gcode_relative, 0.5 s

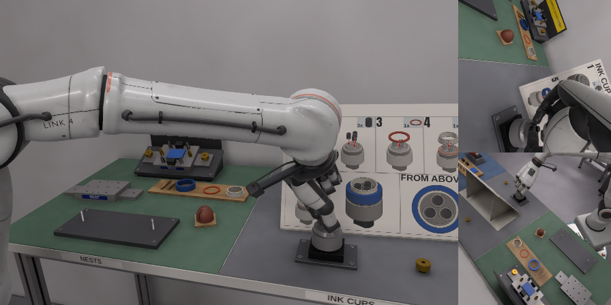R 617 -261 960, 32 -27 -91, 63 78 -1, 7, tips 24 46 155, 25 84 157, 9 63 91, -14 61 79, -32 60 73. Camera -6 -560 1350, 72 62 -33, 64 -77 -6

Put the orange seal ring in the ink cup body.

G91 G1 X4.2 Y29.3 Z48.4 A3.7 B1.6 C-7.4 S30.9
M100 (thumb) -1.5 -10.7 1.4
M100 (index) -2.2 11.5 0.7
M100 (middle) -1.0 -0.3 8.2
M100 (ring) 0.1 -3.6 12.2
M100 (little) 1.4 -3.7 7.4
